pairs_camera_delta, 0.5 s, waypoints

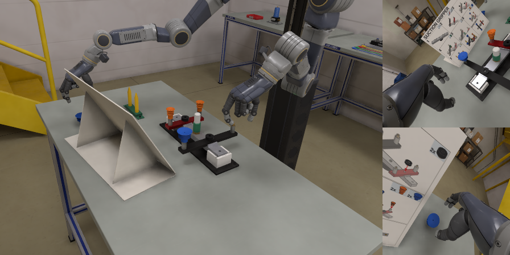R -431 -118 1207, -4 86 50, -86 22 -46, 71, tips 15 4 124, 23 89 125, 6 90 125, -10 41 66, -21 39 59. L 144 -27 911, -4 86 50, 97 -10 24, 47, tips 15 -16 124, 23 -78 125, 6 -78 125, -10 -40 66, -22 -39 60. Base. Camera 635, 5 -87 -50

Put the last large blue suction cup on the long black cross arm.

R: position x=+0 y=+1 z=+0 rotation rx=-0.1 ry=-0.2 rz=+0.4 grip=+1 thumb thumb_x=+0 thumb_y=+0 thumb_z=+0 index index_x=+0 index_y=+0 index_z=+0 middle middle_x=+0 middle_y=+0 middle_z=+0 ring ring_x=+0 ring_y=+0 ring_z=+0 little little_x=+0 little_y=+0 little_z=+0 | L: position x=+53 y=+69 z=-115 rotation rx=+0.8 ry=-24.1 rz=-13.6 grip=+1 thumb thumb_x=+0 thumb_y=+1 thumb_z=+0 index index_x=+0 index_y=+0 index_z=+0 middle middle_x=+0 middle_y=+0 middle_z=+0 ring ring_x=+0 ring_y=+0 ring_z=+0 little little_x=+0 little_y=+0 little_z=+0 | base forward=+0 left=+0 turn_left=+0.0
